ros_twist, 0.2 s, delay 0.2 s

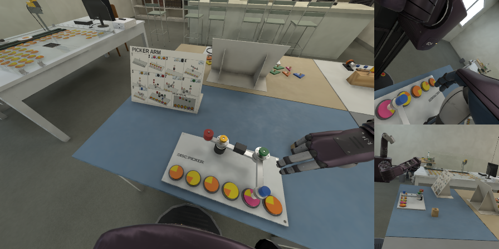R 275 -218 238, 8 12 -99, -27 96 9, 70, tips 13 -2 104, 20 81 105, 5 81 105, -8 34 55, -18 32 50. Base. Camera 125 11 517, 62 12 -78, 19 -98 0

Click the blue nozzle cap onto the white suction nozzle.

twist: {linear: {x: 0.079, y: -0.061, z: -0.074}, angular: {x: -0.23, y: 0.25, z: -0.02}}
gripper: {position: 0.070}
thumb: {thumb_x: 0.000, thumb_y: 0.000, thumb_z: 0.000}
index: {index_x: 0.000, index_y: 0.000, index_z: 0.000}
middle: {middle_x: 0.000, middle_y: 0.000, middle_z: 0.000}
ring: {ring_x: 0.000, ring_y: 0.000, ring_z: 0.000}
little: {little_x: 0.000, little_y: 0.000, little_z: 0.000}
cmd_vel: {linear: {x: 0.000, y: 0.000}, angular: {z: 0.00}}
